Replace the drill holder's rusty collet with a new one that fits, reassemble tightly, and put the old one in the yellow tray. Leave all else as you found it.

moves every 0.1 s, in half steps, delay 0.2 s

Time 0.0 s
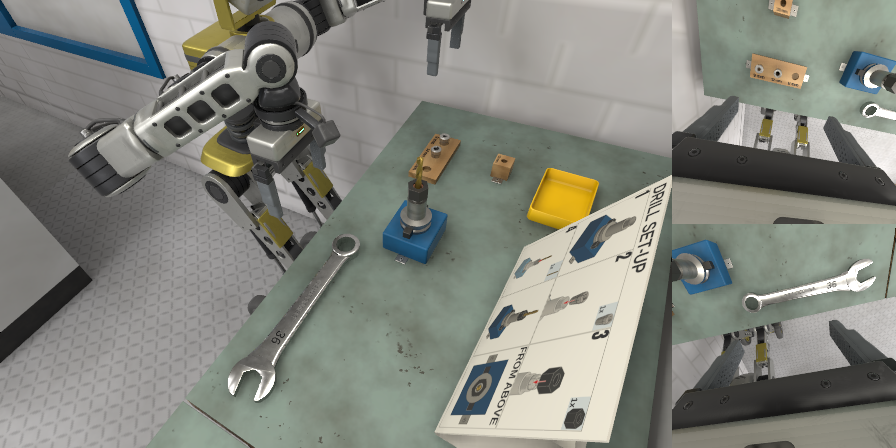C547 R477613372500600500448500415110e412590370 L547609457500600500448500415110e546585522

hold
B500500498
B500500492
B500500483
B500500474
R498500499 L498500499 B500500466
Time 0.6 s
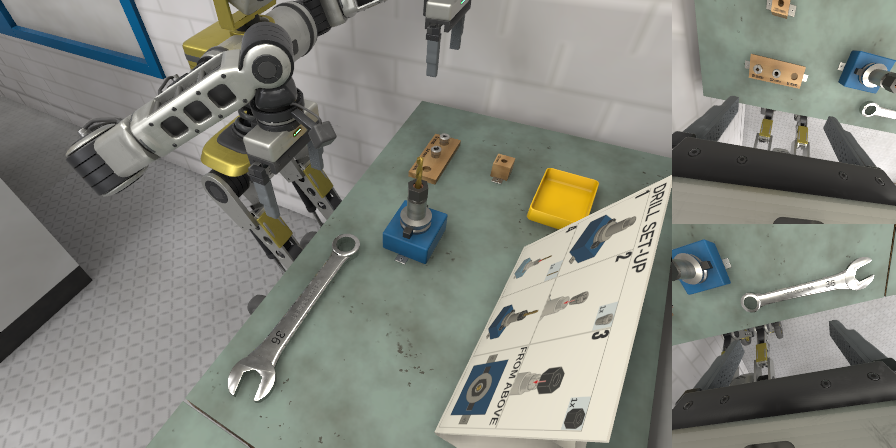C547 R475613372500600500447500415110e411590370 L547609455500600500447500415110e546585521

B500500458
B500500451
R497500500 B500500444
L498500499 B500500438
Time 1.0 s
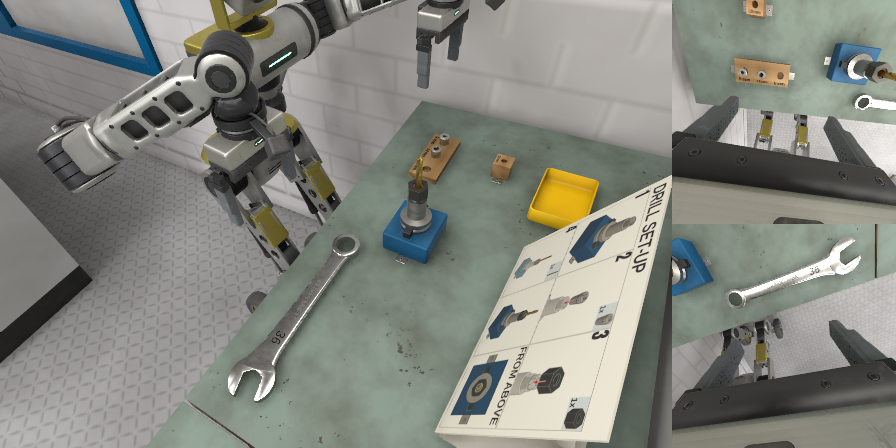C547 R461613369500600500438500422110e399590373 L542609444500600500438500422110e548585511

B500500433
B500500428
B500500423
B500500420
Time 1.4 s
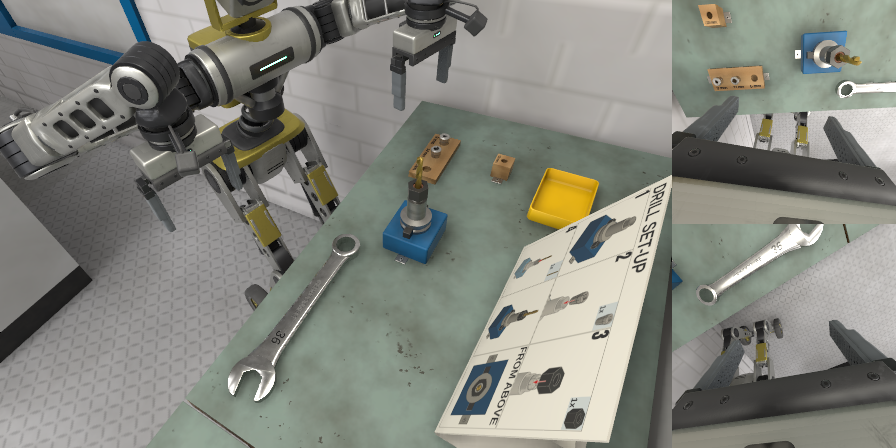C547 R433613367500600500422500437110e372590386 L528609422500600500422500437110e549585484

R498500499 B500500418
B500500417
L498500499 B500500416
B500500416
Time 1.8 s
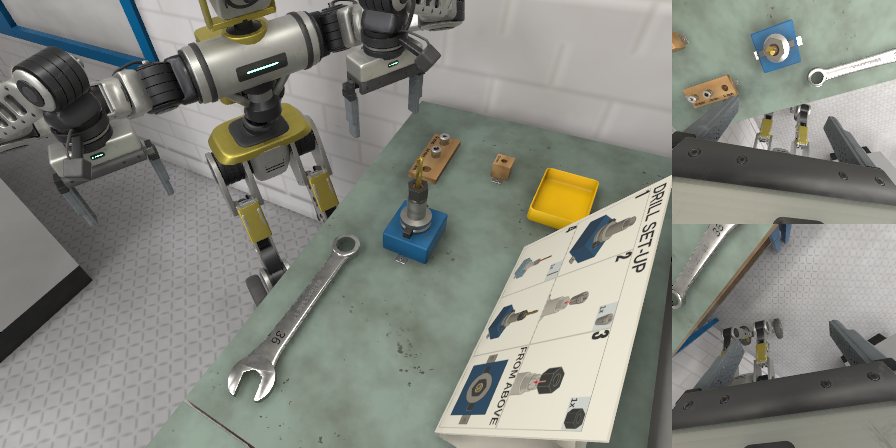C547 R402613371500600500409500458110e347590405 L508609403500600500409500458110e543585458

L500500500 B500500417
B500500419
B500500422
B500500426
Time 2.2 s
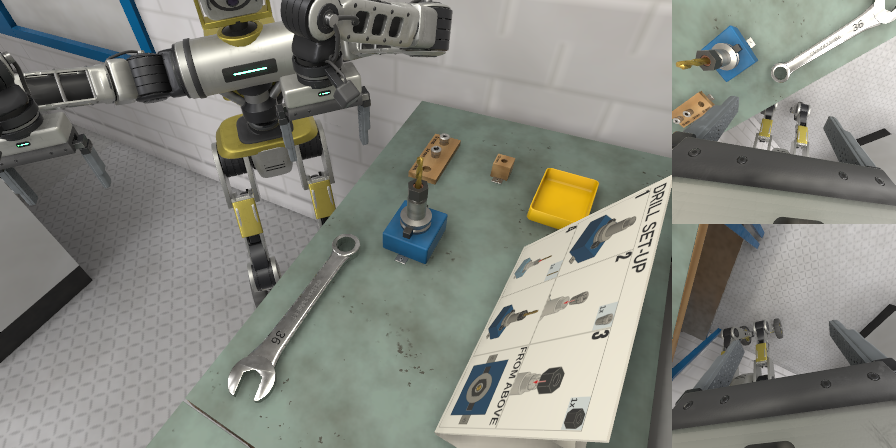C547 R373613384500600500402500481110e328590430 L483609388500600500402500481110e530585433

B500500431
B500500436
B500500442
B500500449
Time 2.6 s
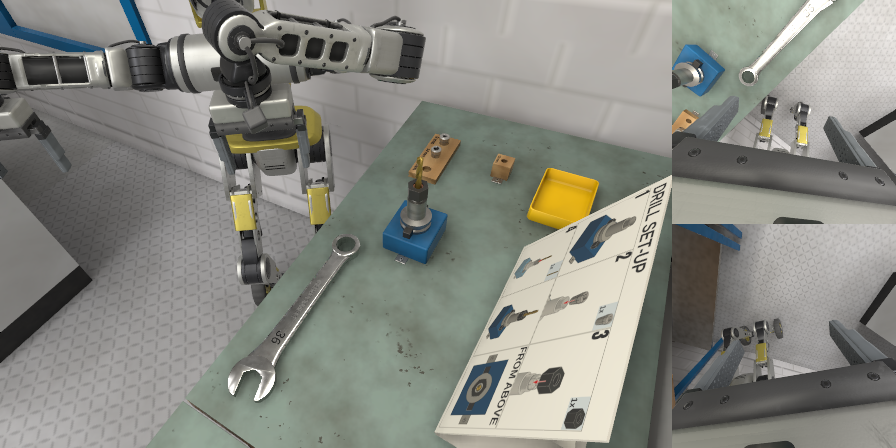C547 R351613400500600500400500502110e317590455 L460609381500600500400500502110e515585415

R503500500 B500500456
L503500500 B500500463
B500500471
B500500480
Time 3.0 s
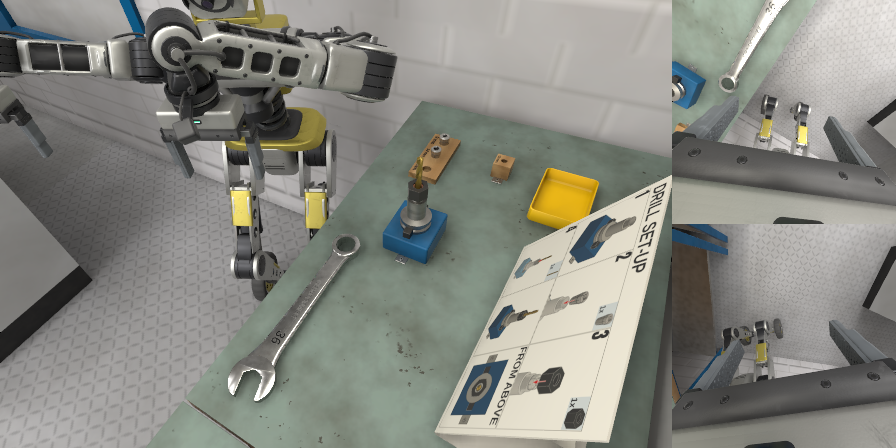C547 R340613412500600500401500514110e313590468 L445609380500600500401500514110e506585407

R501500498 B500500489
L503500500 B502500496
B512500502
B528500505
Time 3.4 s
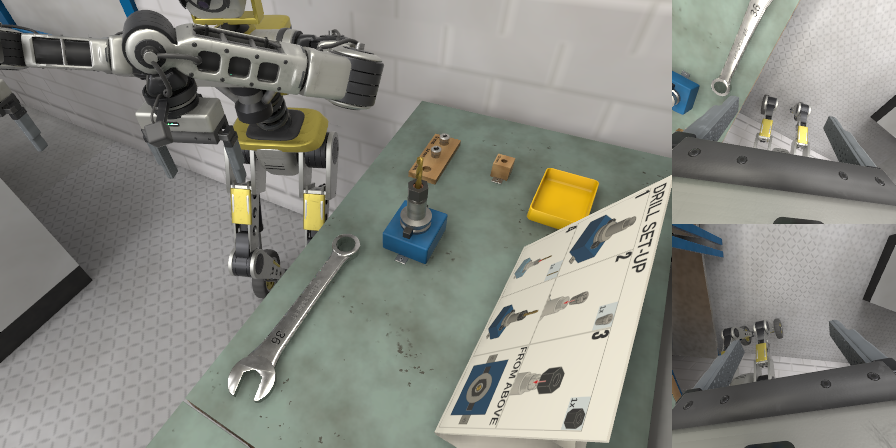C547 R336613416500600500402500520110e312590476 L440609379500600500402500520110e501585403

B543500507
B552500507
B556501508
R500500500 B555501508
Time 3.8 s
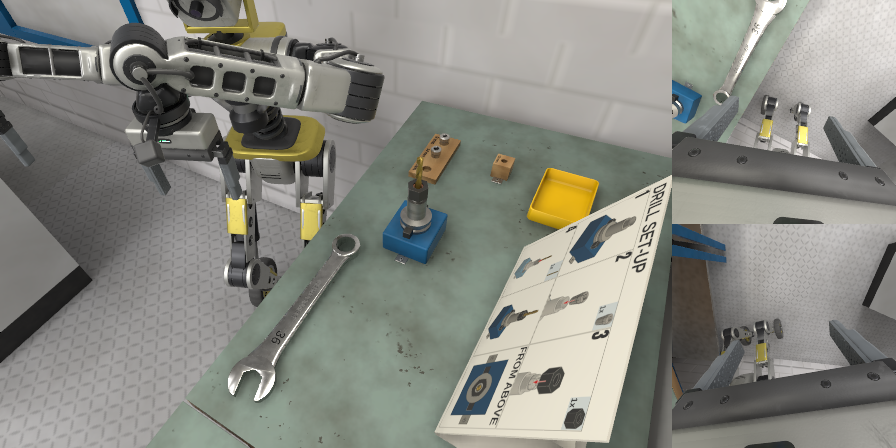C547 R335613399500600500402500518110e309590458 L439609364500600500402500518110e499585388

B547500508
B535500506
B519500503
B505500503
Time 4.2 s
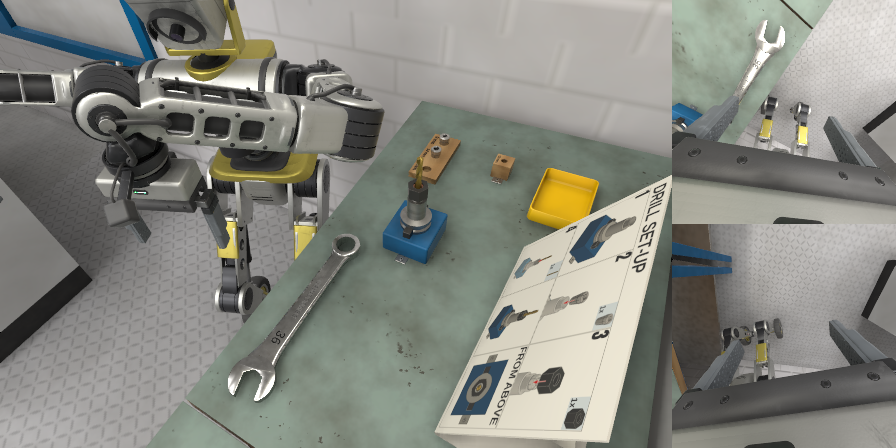C547 R333613376500600500401500516110e306590435 L438609343500600500401500515110e498585370

B498500509
B498500520
R503500497 L501500498 B500500531
B501500542
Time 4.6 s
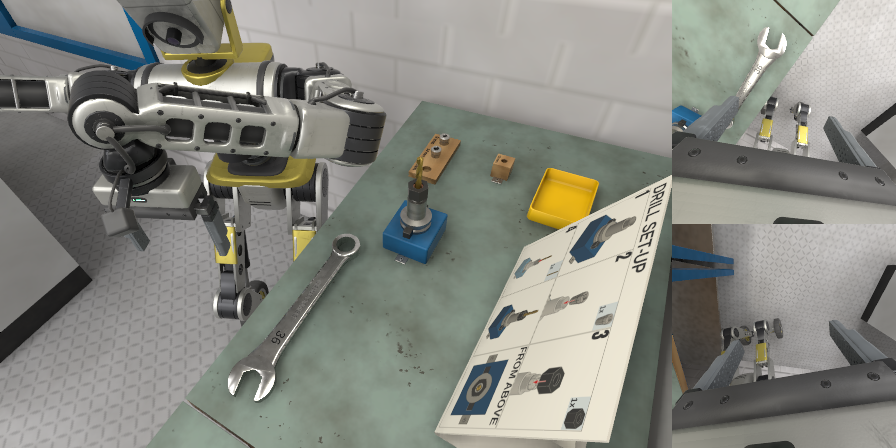C547 R334613374500600500401500514110e306590432 L440609343500600500401500514110e499585369

L503500500 B501500551
B500500559
B500500566
R501500498 B500500572
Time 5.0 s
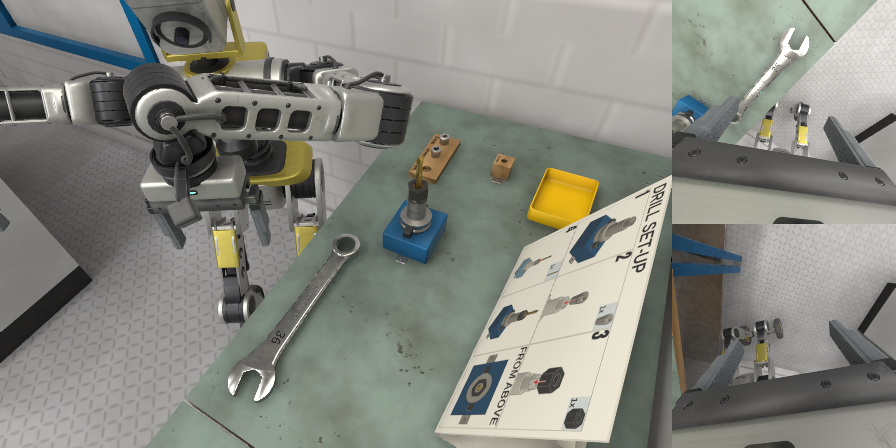C547 R349613359500600500400500498110e312590412 L458609345500600500400500498110e513585381

B500500576
B500500579
L502500501 B500500581
B500500581
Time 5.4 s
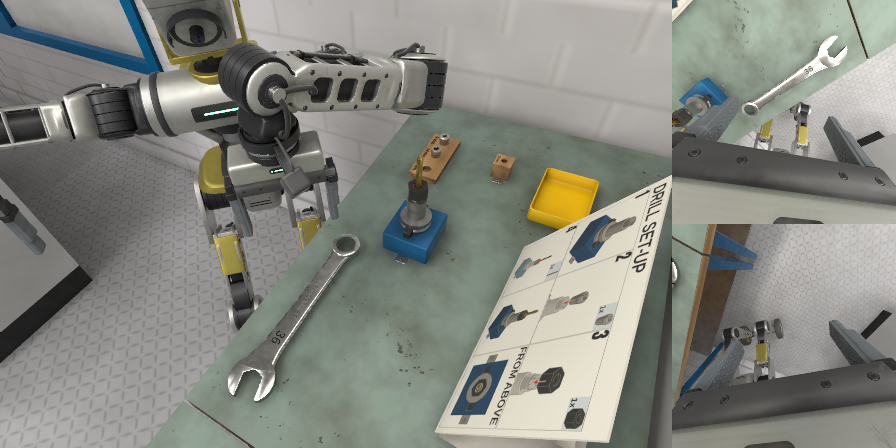C547 R370613345500600500402500479110e321590393 L479609353500600500402500479110e524585396

B500500579
B500500576
B500500572
B500500566
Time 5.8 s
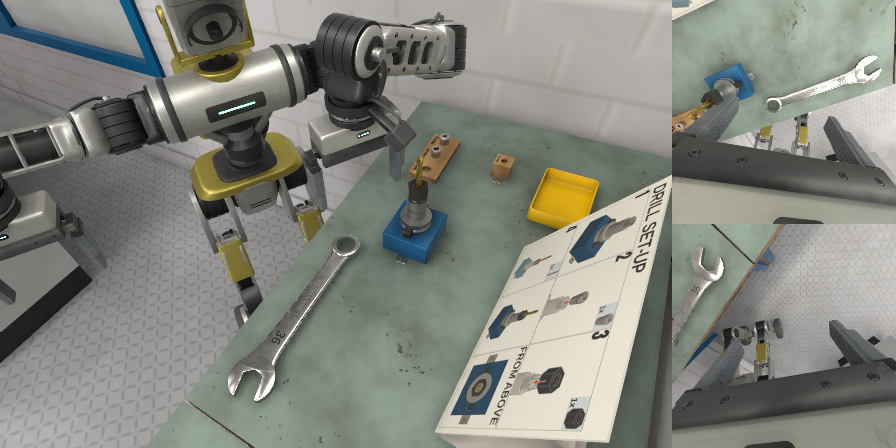C547 R398613334500600500410500456110e340590369 L503609367500600500410500456110e536585420

B500500558
L498500499 B500500550
R497500500 B500500541
L498500499 B500500531
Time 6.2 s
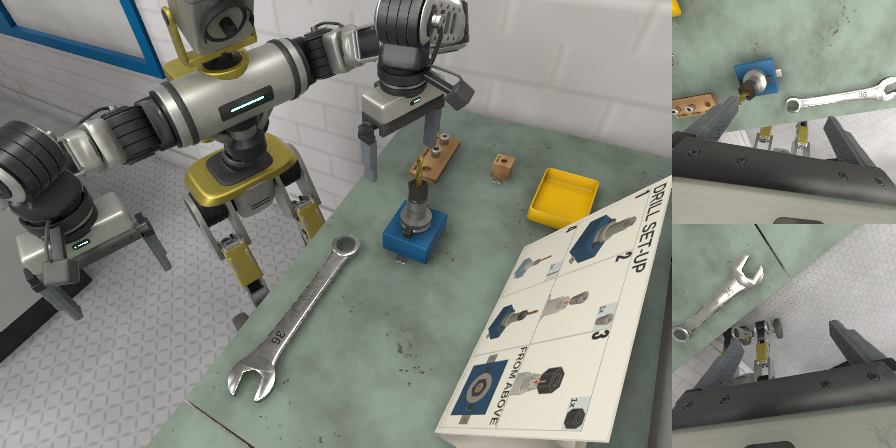C547 R425613329500600500421500439110e363590350 L520609384500600500421500439110e542585445

B500500520
B500500509
R497500500 L498500499
hold
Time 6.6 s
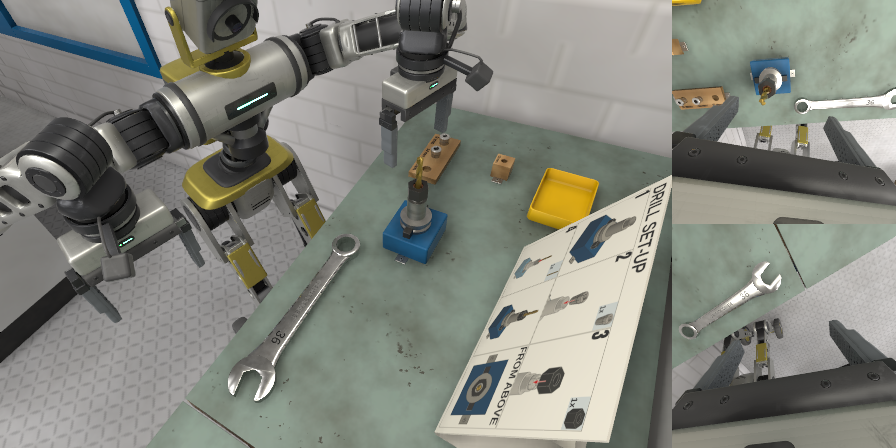C547 R433613329500600500425500434110e370590346 L525609390500600500425500434110e543585452

hold
hold
R505500504500512500488 L504504514500496500467e506494518
R509502508500526500478e500486506 L511510530500492500460e515488538
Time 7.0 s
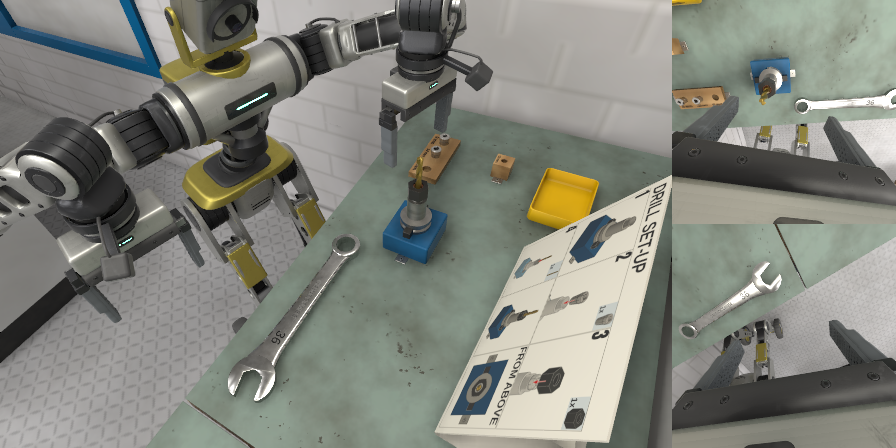C547 R432613329500600500425500434110e370590346 L525609389500600500425500434110e543585452

R518506515500548500500e503482505 L521518556500488500460e523482572
R525510521500570500486e509486502 L525526579500482500470e526478597
R531514526500588500500e514488499 L529530590500478500500e521482609
R534514528500600500496e517486499 L529528587500480500500e519498599
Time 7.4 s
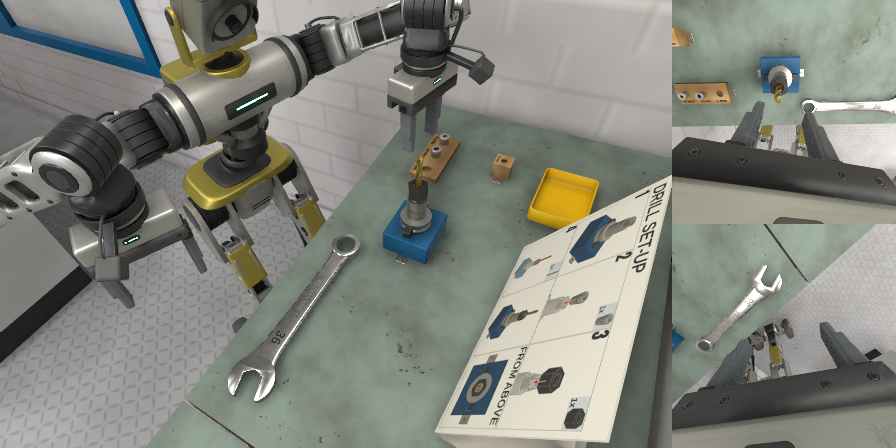C547 R436614332500600500407500462074e371588346 L528613400500600500431500427040e547581466

R535514530500604500500e518484500 L522520568502486501500e513510571
R534514531500604500500e518484500 L514512543502490501500e508510543
R534514528500606500500e518484500 L507504519
R534514528501606498500e520482501
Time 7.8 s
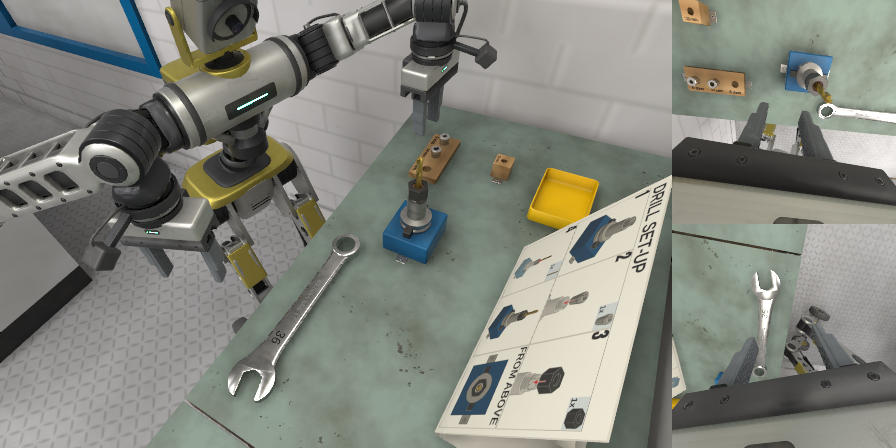C547 R443617338500600500406500535070e375584346 L533618415500600500440500420040e550582482

R534514531501606498500e522480502 L500500500
R535516532500604500500e524478502
R537518534500604500500e529478503
R537516531500606500500e529476506
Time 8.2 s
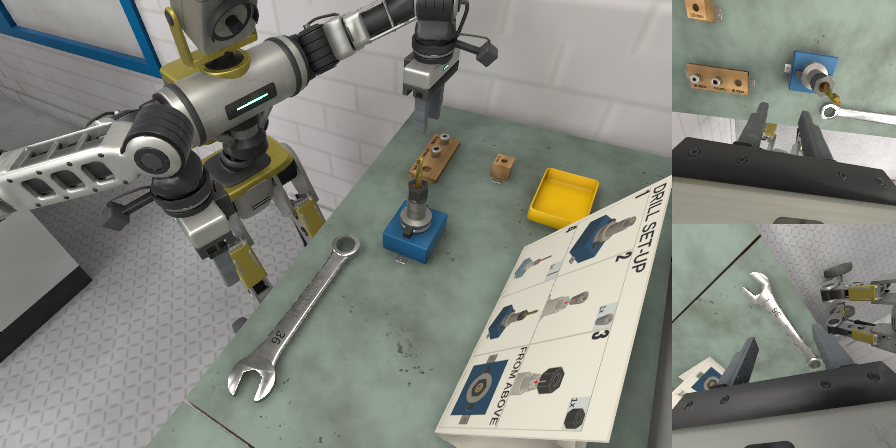C547 R450620344500600500449500586070e378581346 L533618415500600500441500420040e550582483

R535514530500606500500e530474507
R535512530498604499500e529472509
R535514532498604499500e531472510
R534514534500606500500e534472513
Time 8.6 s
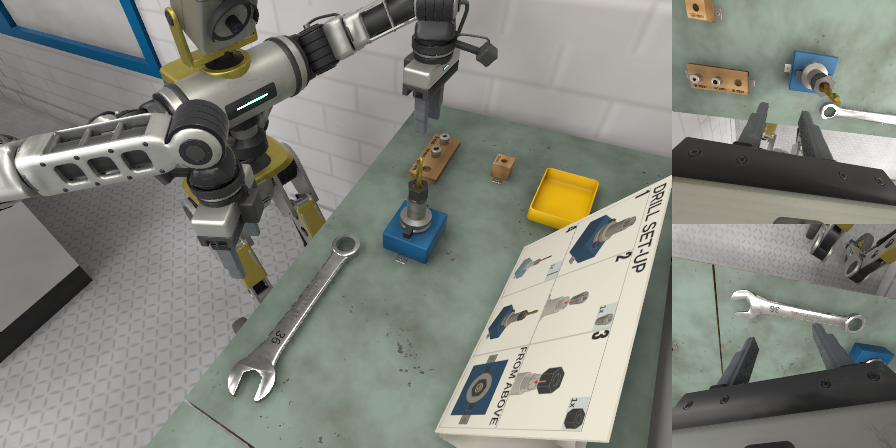C547 R458624351500600500533500594070e387574348 L533617415500600500441500420040e550582483

R534514534501606498500e534470515
R534512531501606498500e534470518
R534512531500604500500e537468521
R534516531500604500500e540468523
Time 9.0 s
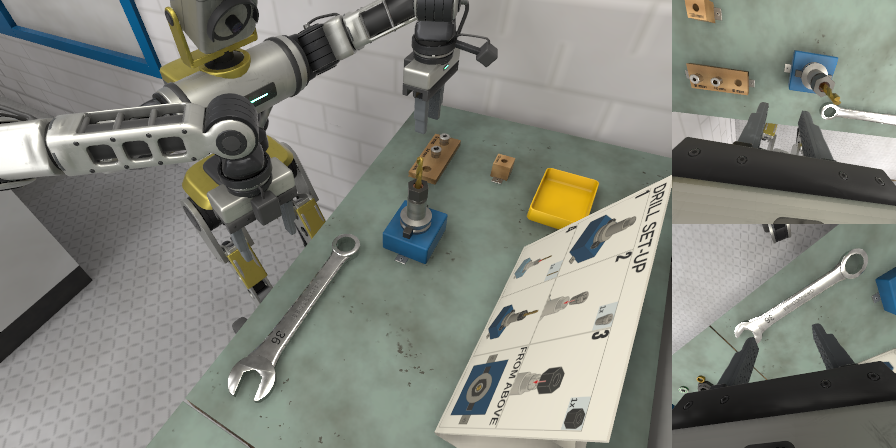C547 R466627358500600500590500544070e394568351 L533618415500600500441500420040e550582483

R532518530500602500500
R526518525500596500500
R518514515500578500500
R511512509500556500500
